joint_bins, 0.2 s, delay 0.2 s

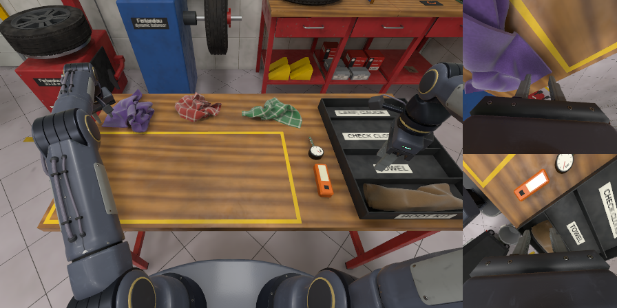R joints 14 4 -3 96 -20 74 -73, 378 -387 168, 0 0 -100, 87 -50 0, 40. L joints 15 60 -19 31 -9 65 -156, 679 498 39, 22 22 -95, -71 70 0, 36. Torso joints 430. Base. Head 0 52. Camera 48 0 617, 61 0 -79, 0 -100 0

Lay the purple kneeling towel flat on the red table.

128 128 128 128 128 128 128 92 129 129 128 129 128 125 128 84 128 128 128 128 128 128
